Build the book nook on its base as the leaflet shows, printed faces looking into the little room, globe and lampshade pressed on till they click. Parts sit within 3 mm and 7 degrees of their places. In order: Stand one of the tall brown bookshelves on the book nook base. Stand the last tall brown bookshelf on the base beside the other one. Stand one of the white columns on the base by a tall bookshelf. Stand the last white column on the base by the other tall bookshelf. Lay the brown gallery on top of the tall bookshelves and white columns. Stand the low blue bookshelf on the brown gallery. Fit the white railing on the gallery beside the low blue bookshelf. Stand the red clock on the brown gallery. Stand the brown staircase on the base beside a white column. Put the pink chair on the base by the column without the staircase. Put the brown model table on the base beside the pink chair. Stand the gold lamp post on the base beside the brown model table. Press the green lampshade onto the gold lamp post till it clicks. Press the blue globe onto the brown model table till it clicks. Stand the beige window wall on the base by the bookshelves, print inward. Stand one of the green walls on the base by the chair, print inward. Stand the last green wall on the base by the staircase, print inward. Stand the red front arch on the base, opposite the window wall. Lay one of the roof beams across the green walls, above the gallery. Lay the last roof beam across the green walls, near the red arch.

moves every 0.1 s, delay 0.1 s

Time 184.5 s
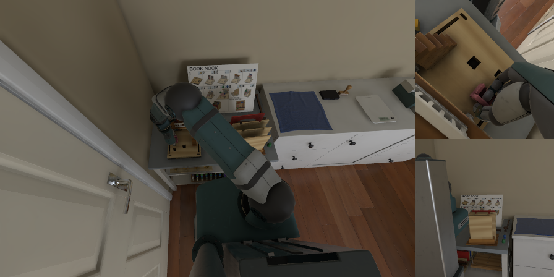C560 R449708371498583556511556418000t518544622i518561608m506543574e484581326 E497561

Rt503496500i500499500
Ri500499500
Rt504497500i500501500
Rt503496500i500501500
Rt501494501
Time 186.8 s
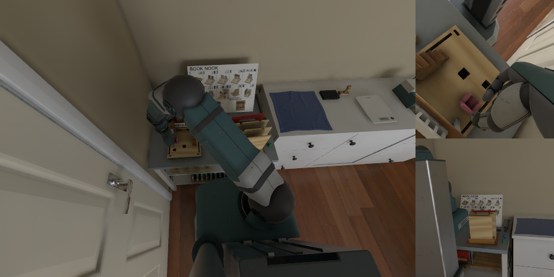C560 R450697364496583556513556418006t516531624i518561608m506543574e487569319 E497561

R515479498
R505493500499501499500
hold
hold
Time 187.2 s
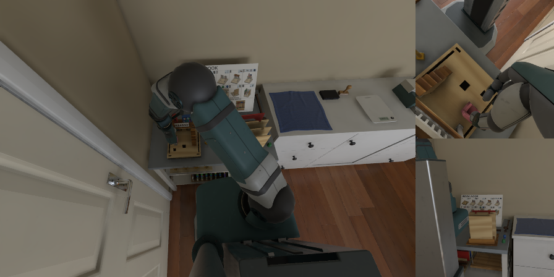C560 R456687362497583556512556418006t516531624i518561608m506543574e491560317 E497561

hold
Rt513507499i499509506m500499504
Rt537522492i498533511m499509530
Rt548540477i502560504m497551551
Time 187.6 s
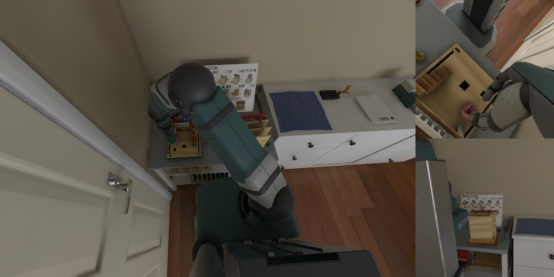C560 R456688362497583556512556418006t518532624i518563609m506543575e491561317 E497561

Rt537552462i506565489m498597532
Rt504556456i508549479m499597501
Rt492537469i508524483
Rt494516486i504504496m501520486
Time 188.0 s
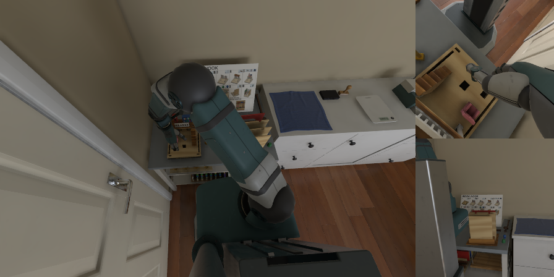C560 R456688362498583556512556418031t570585588i522633607m503628621e492561317 E497561

Rt498502499i501490507m501505495
Rt502498502i498469514m501484509
Rt501497503i498453507m500457512
Rt501497503i498456499m500444505
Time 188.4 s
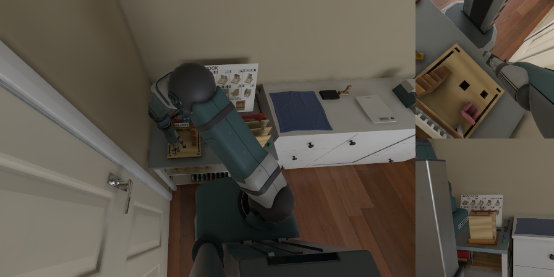C560 R456688362498583556512556418021t562601575i525628609m505646609e492561317 E497561

Rt502497502i499473494m500455495
Rt503497501
Rt502497502i500495496m500491496
hold
